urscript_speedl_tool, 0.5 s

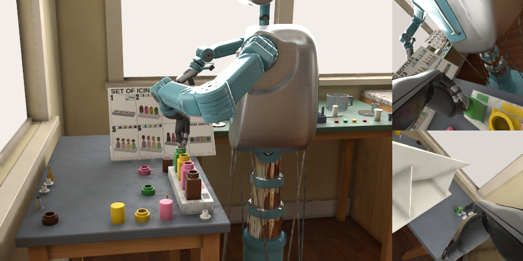R -51 406 2041, 0 100 0, -95 0 -33, 96, tips 15 -12 123, 21 106 124, 4 106 125. L -46 451 1485, 0 100 0, -36 0 -93, 9, tips 15 -32 124, 21 -56 125, 4 -55 125. Base. Camera 588, 0 26 96, 100 -1 0

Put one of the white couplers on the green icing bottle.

speedl(in_tool([0.000, 0.001, -0.010, 0.00, 0.00, 0.00]), a=5) # right
rq_move(0) # right
set_thumb([0.000, 0.000, 0.000]) # right
set_index([0.000, 0.000, 0.000]) # right
set_middle([0.000, 0.000, 0.000]) # right
speedl(in_tool([0.000, 0.001, 0.005, 0.00, 0.00, 0.00]), a=5) # left
rq_move(255) # left
set_thumb([-0.002, 0.006, 0.001]) # left
set_index([-0.001, -0.004, 0.001]) # left
set_middle([0.000, -0.003, -0.001]) # left
set_base([0.000, 0.000, 0.000])
